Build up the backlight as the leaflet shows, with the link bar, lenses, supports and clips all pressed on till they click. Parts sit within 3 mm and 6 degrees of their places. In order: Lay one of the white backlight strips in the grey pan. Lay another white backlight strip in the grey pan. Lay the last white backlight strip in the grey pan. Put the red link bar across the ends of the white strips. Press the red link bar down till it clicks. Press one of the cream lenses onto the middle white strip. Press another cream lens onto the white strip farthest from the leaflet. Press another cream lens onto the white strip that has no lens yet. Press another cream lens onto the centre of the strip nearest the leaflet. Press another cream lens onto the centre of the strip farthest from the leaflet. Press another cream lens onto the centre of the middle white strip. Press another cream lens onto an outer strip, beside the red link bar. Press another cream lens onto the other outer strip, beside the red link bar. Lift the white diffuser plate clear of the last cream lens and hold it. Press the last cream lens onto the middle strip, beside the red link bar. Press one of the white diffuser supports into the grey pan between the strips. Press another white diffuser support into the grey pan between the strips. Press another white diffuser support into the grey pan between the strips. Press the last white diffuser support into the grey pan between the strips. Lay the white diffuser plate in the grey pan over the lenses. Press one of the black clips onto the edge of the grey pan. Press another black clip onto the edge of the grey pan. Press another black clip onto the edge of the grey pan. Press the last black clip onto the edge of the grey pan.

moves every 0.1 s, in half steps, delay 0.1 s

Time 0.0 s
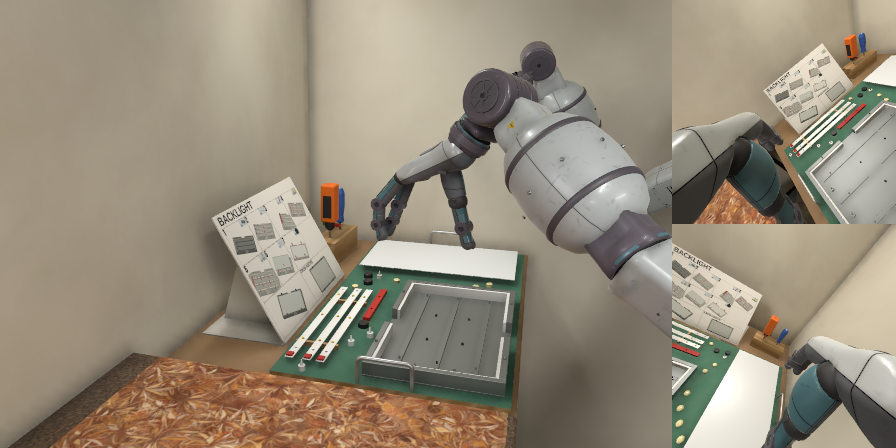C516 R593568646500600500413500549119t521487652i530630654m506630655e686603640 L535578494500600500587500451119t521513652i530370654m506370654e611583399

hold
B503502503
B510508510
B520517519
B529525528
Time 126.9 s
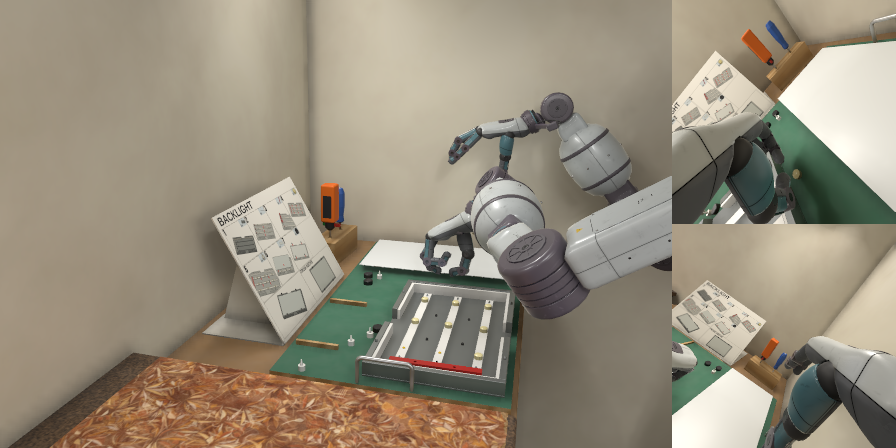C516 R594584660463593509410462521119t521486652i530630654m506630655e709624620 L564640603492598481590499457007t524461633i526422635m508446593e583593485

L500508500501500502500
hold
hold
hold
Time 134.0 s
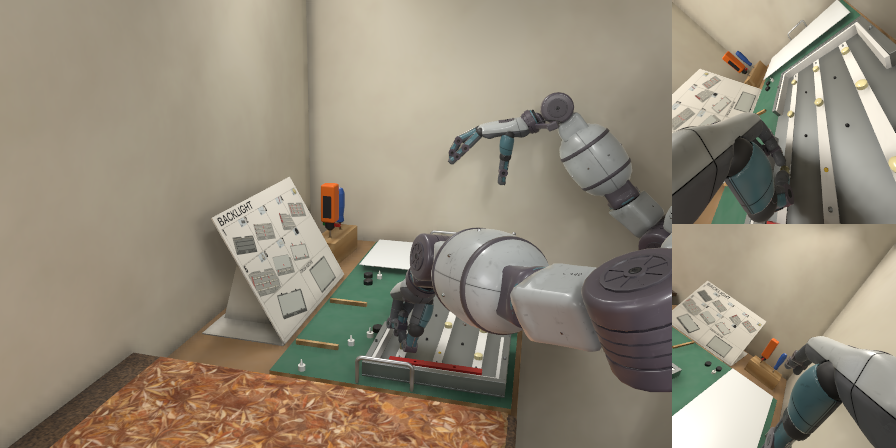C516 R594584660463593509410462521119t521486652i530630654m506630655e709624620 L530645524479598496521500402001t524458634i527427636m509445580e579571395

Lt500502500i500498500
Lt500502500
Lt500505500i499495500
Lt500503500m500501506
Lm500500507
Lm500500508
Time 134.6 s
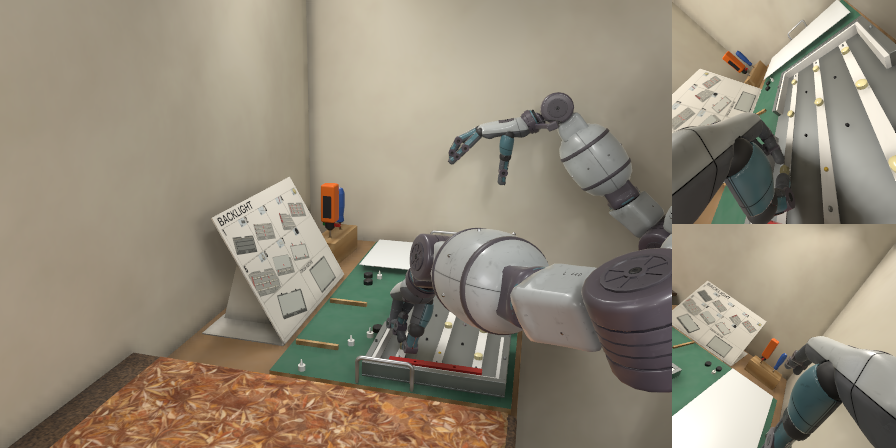C516 R594584660463593509410462521119t521486652i530630654m506630655e709624620 L530646524479598496521500402007t524462634i526422636m509446583e579571395

L500492500m500500507
L500478500i500500499m500500506
L500458500e494476495
L503440500e490468492
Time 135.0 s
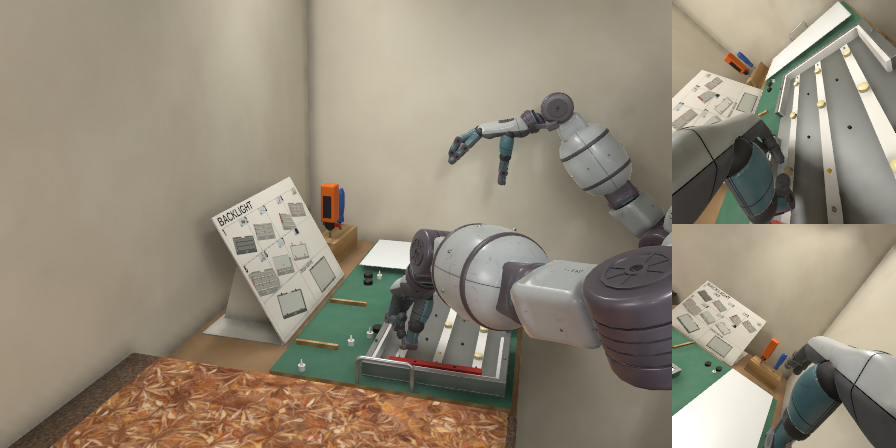C516 R594584660463593509410462521119t521486652i530630654m506630655e709624620 L529642524479598496521500402008t524462634i526422635m509446592e579570395

L501434502
L501446502
L498462501
L500484500
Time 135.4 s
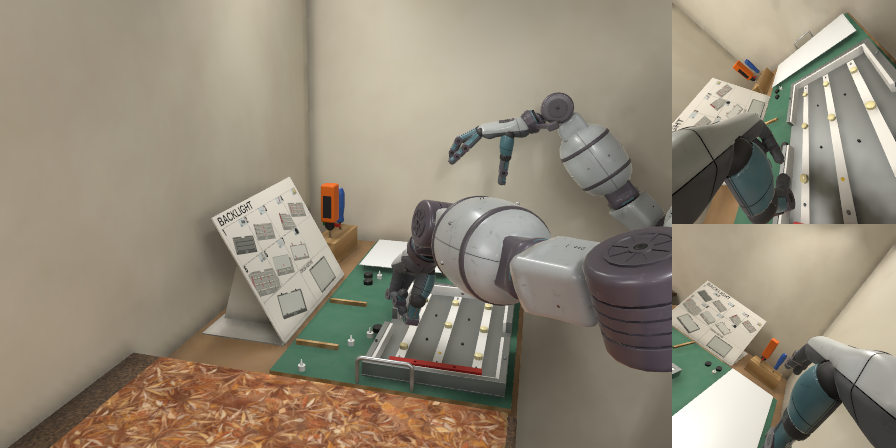C516 R594584660463593509410462521119t521486652i530630654m506630655e709624620 L530630525479598496521500402008t524462634i526422635m509445592e577564393

hold
L500500500
hold
Lt501500501i500498503m500500501
Lt501509510i498488513m499499514
Lt501525518i498470519m498488538
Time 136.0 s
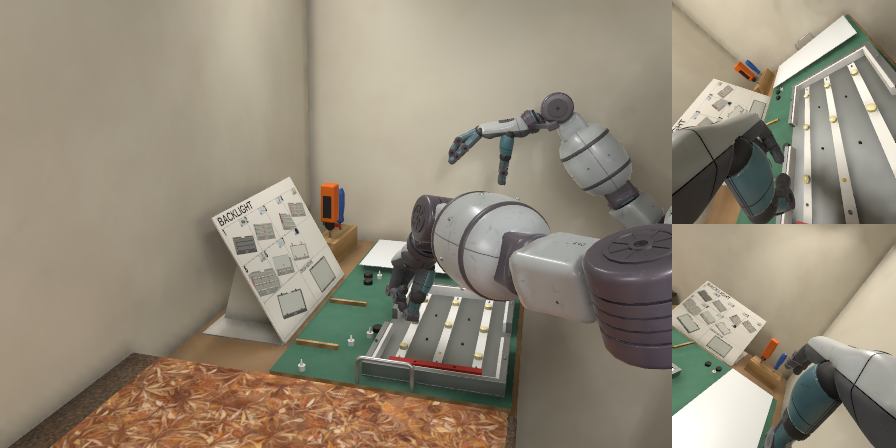C516 R594584660463593509410462521119t521486652i530630654m506630655e709624620 L530629524479598496521500402008t524462634i526421636m509445593e577563393

Lt502542517i502458514m497454556
Lt499538509i505467505m498429545
Lt498525501i505484500m499438521
Lt496511498i503492498m500469503
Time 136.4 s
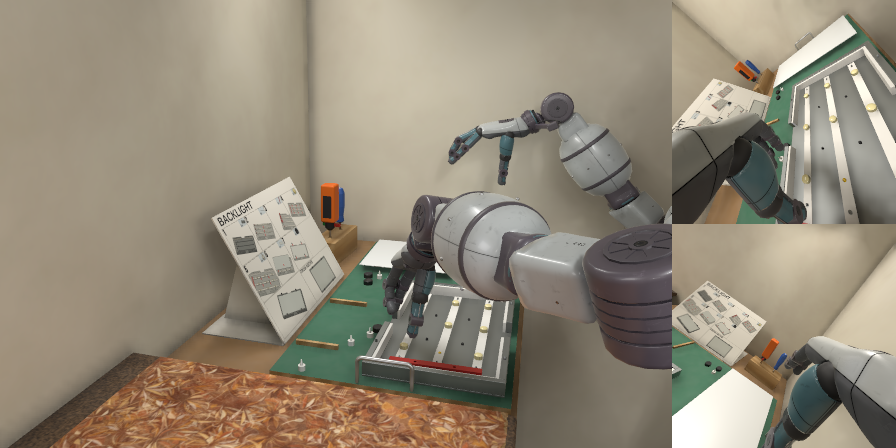C516 R594584660463593509410462521119t521486652i530630654m506630655e709624620 L530629524479598496521500402090t525502654i527378655m505404652e577563393

Lt498505498m500489499
hold
hold
Li500499500
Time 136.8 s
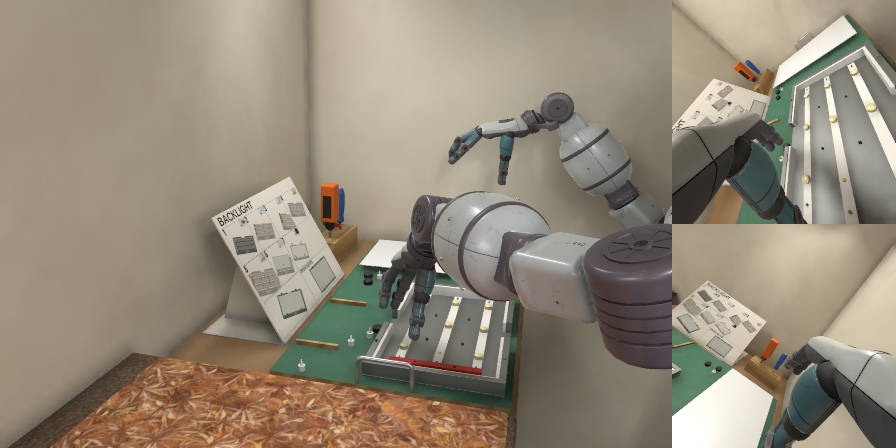C516 R594584660463593509410462521119t521486652i530630654m506630655e709624620 L530629524479598496521500402119t522513652i530371653m505371654e577563393

hold
Lt499493501i500505501m500501500
L505498518503502498500t499489502i500510502m500505500
L513494542507504495500t499487501i500512501m500508500
L521490564509508496500t500488500i500512500m500510500
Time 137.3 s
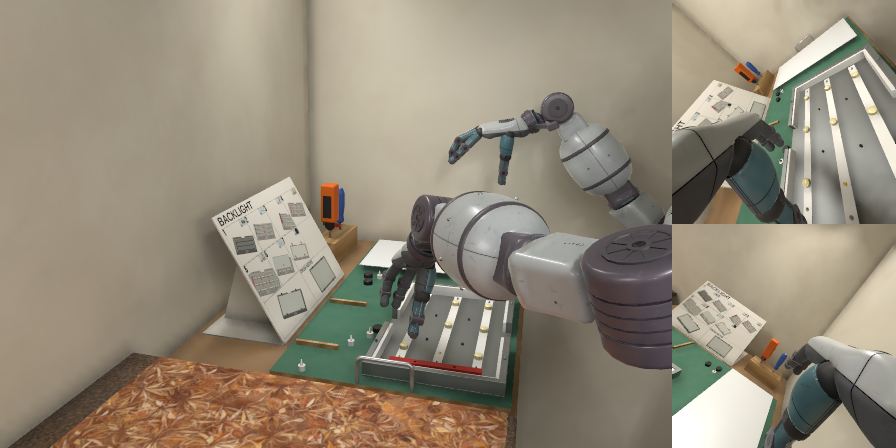C516 R594584660463593509410462521119t521486652i530630654m506630655e709624620 L531628527480598497520501402110t521506653i530377655m505373654e577564394

L524488579510510498500t500489500i500511500m500511500
L526488585512512496500t500489500i500510500m500511500e480512551
L526490585512512496500t500489500i500510500m500511500e481512553
L524488583514512495500t500489500i500511500m500511500e484514553
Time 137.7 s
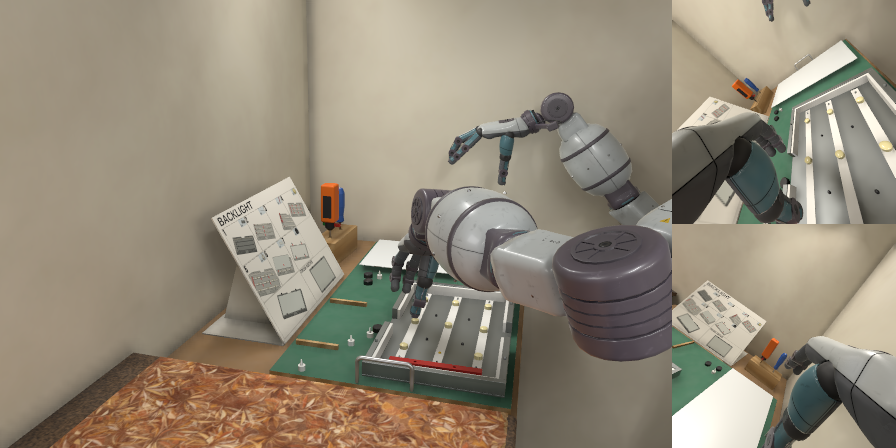C516 R594584660463593509410462521119t521486652i530630654m506630655e709624620 L536626544483598506512509401082t521491653i530392655m505387654e573567403

L526490582514510495500t500489500i500511500m500511500e485518555
L526488582514510495500t500490500i500511500m500511500
L527488584514512495500t500491500i500511500m500511500
L526486585514512495500t500492500i500511500m500511500
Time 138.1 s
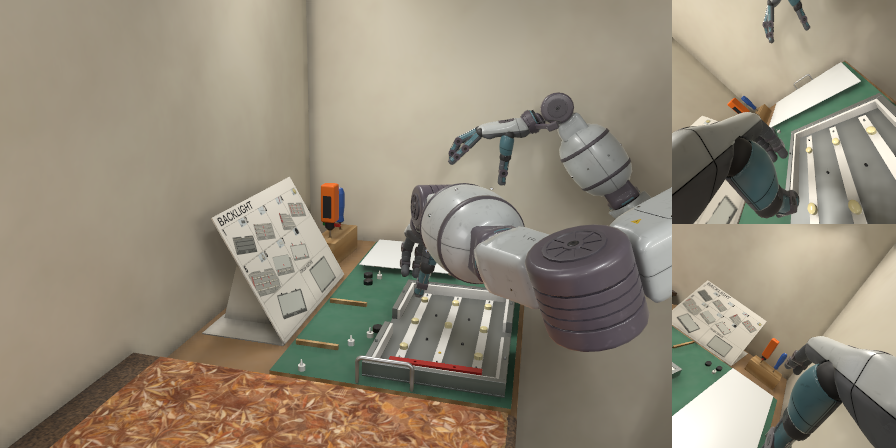C516 R594584660463593509410462521119t521486652i530630654m506630655e709624620 L541624562488598517505517402055t521478653i529406655m505401654e570570415

L526490585514512495500t500492500i500505500m500511500
L526496585515514494500t500493500i500505500m500510500
L524502583518516495500t501497499i500505499m500501499e499522562
L524506583520516493500t500502500i500501500m501500500
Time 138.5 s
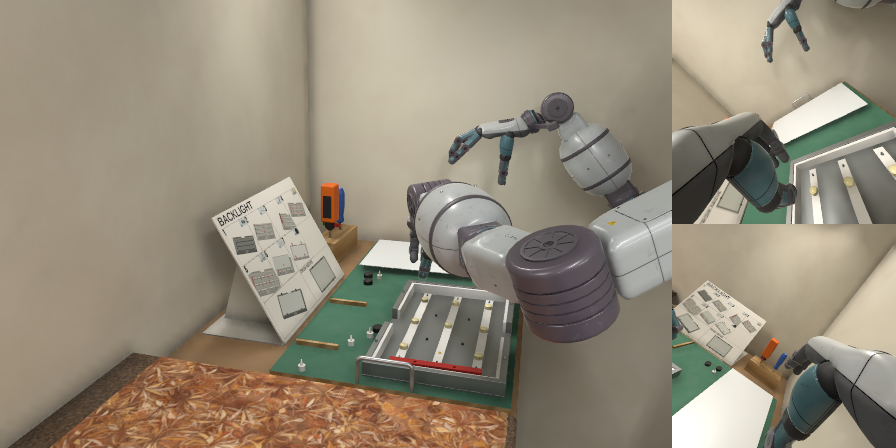C516 R594584660463593509410462521119t521486652i530630654m506630655e709624620 L547622581495596528496527404034t521469653i529415655m506414654e568574429

L526506585520516493500t500500501i500501500m500502500
L526510585520516493500t500496500i500503500m500502500
L523508584520516493500t501482496i500511497m500505498
L524506583520516493500t500499500i500499500m500501500
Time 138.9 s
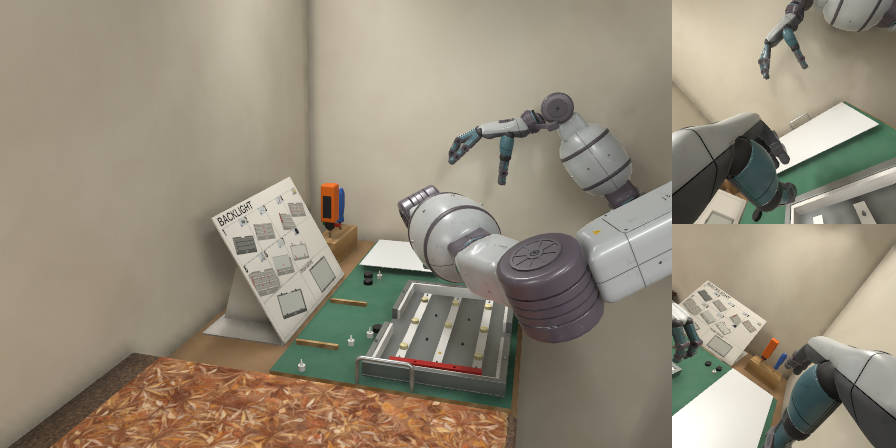C516 R594584660463593509410462521119t521486652i530630654m506630655e709624620 L553623600504591541486541410030t522467653i529418654m506415654e570582443

L526506582520516493500m500501501
L524512583518516495500e534548586
L523518582518516495500e539542590
L519534562514510495500
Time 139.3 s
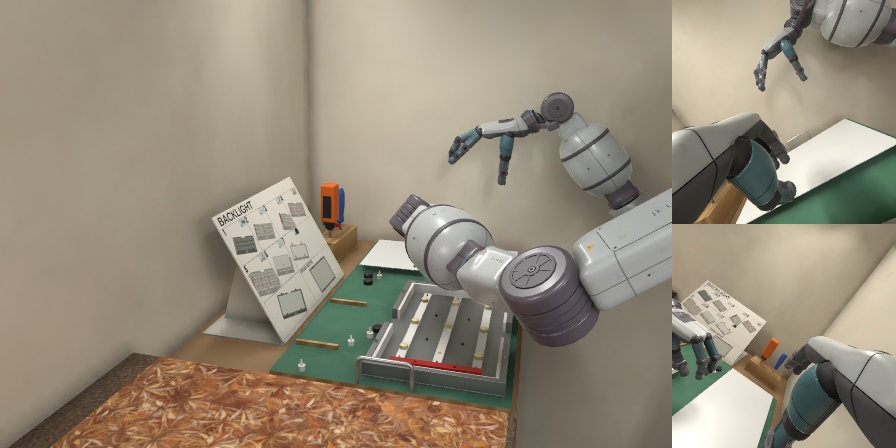C516 R594584660463593509410462521119t521486652i530630654m506630655e709624620 L559625618514584552477554419030t521467653i529416654m506416654e576592461

L512546538508506497500
L505540514504502499500
hold
hold
